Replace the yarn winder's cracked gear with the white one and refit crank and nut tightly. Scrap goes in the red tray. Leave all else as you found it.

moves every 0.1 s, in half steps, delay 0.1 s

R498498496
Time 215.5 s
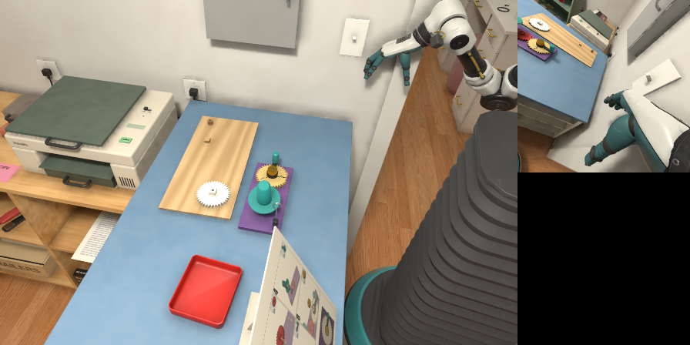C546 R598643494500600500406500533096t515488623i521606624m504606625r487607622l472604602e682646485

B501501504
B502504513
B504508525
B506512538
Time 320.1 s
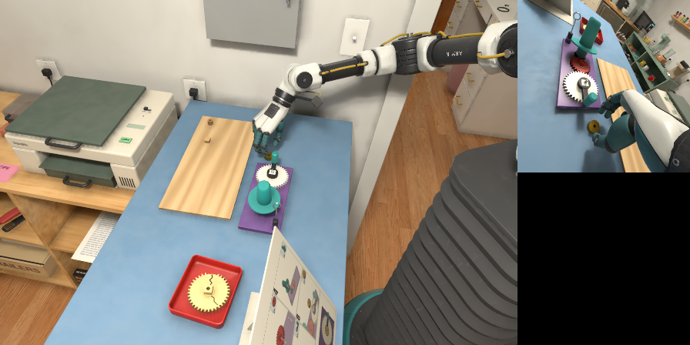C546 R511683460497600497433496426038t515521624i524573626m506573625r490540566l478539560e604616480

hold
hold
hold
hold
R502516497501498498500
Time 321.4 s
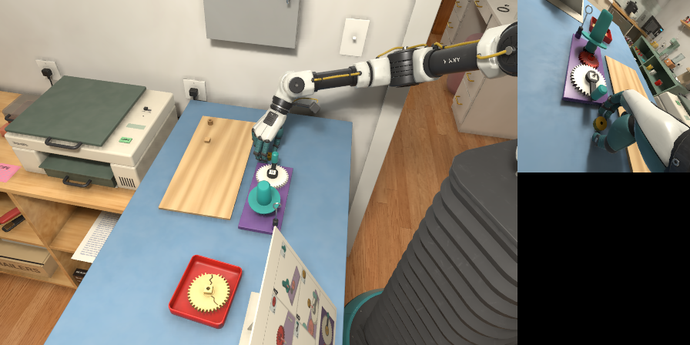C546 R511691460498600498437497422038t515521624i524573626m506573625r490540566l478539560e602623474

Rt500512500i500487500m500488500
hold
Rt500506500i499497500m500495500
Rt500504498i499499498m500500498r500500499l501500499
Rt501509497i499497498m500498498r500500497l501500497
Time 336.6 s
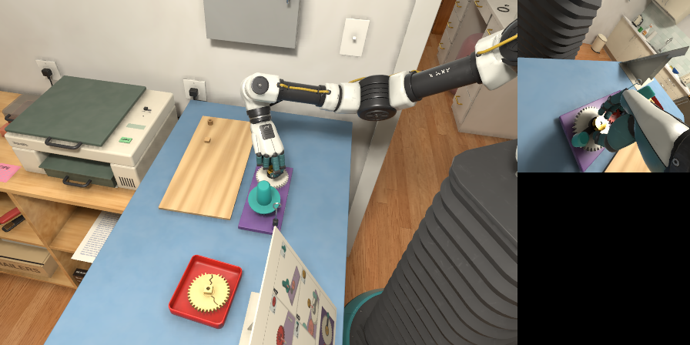C546 R513681434501600496537496407029t515525624i524569626m507569625r490541566l478539560e578630447

R504496498500508500500t500505500i500494500m500495500
R504496501500510500500t500502499i499498499m500500499
R503498500500516500500t501507498i499496499m499497498r500500499l501501498
R503498500502532501500t502512497i499495498m499495498r500500497
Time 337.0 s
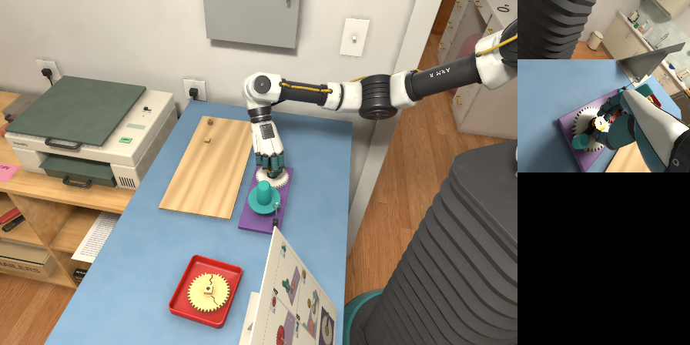C546 R513681434501600496531496405023t515527624i524566626m507565625r490541566l478539560e579630448

R503496500502552501500t502511497l501500497
R504496501500578500500i499494498r500500497l501500497
R506496502499598502500t502512497i499493498m500494498r500500497
R506496499499600502500i498492498r500500497l500500498
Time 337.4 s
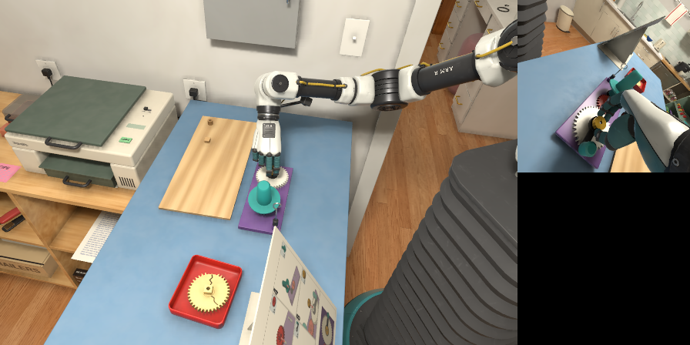C546 R513681434500600497490497401021t515529624i524566625m506564625r490540562l479539556e589631458

R506496499499592502500r500500497l500500498
R504498498497586500500l500500498
R505498496499584502500r500501497l500501498
R505496496499580502500
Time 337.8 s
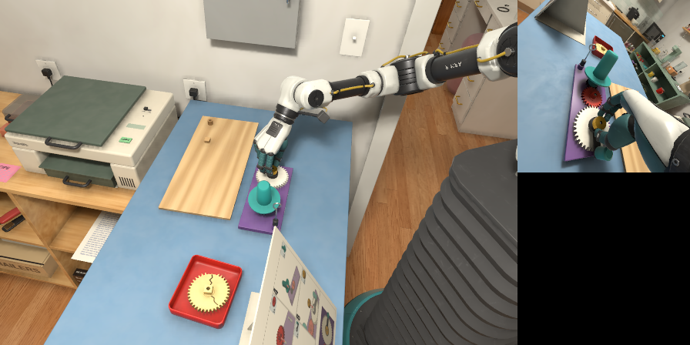C546 R513681435498600497433497426021t514529624i524566625m506564625r490540559l479539554e605628472

R503496495499582502500
R503496495500586500500r499501498l500501498
R503496495500594500500
R503498495500602500500
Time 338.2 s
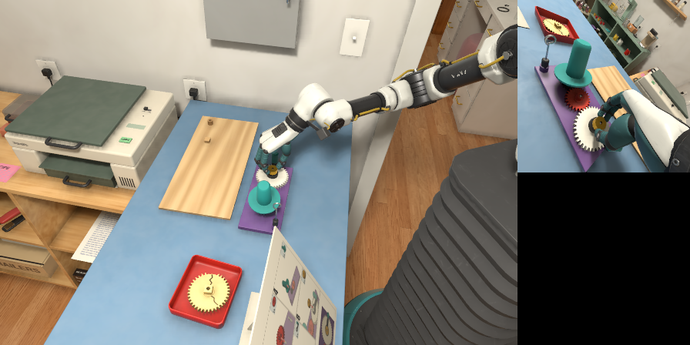C546 R513681435497600498403496475021t514529624i524566625m506564625r490542557l478541552e614635468

R502498497500610500500
R501498496501616498500
R501498496501618498500
R502496494503602500500
